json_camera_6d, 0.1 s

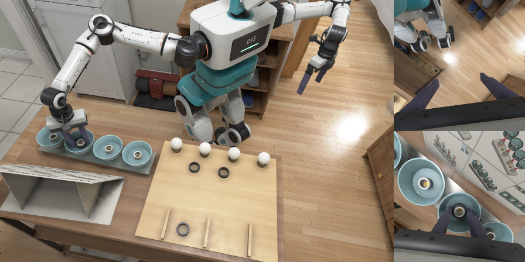R -481 47 1032, -3 60 80, -94 25 -22, 45. L 522 -212 1154, -3 61 79, 79 -47 39, 128. Base. Camera 935, 3 -61 -79
{"right": {"position": [-0.481, 0.047, 1.032], "rotation": [0.330, 0.759, -0.561, -0.944, 0.247, -0.220], "gripper": 0.045}, "left": {"position": [0.522, -0.212, 1.154], "rotation": [-0.614, -0.639, 0.463, 0.789, -0.472, 0.393], "gripper": 0.128}, "base": [0.000, 0.000, 0.000]}

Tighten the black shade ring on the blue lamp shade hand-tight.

{"right": {"position": [-0.481, 0.050, 1.030], "rotation": [0.181, 0.788, -0.588, -0.983, 0.123, -0.138], "gripper": 0.035}, "left": {"position": [0.522, -0.212, 1.154], "rotation": [-0.614, -0.639, 0.463, 0.789, -0.473, 0.393], "gripper": 0.128}, "base": [0.000, 0.000, 0.000]}
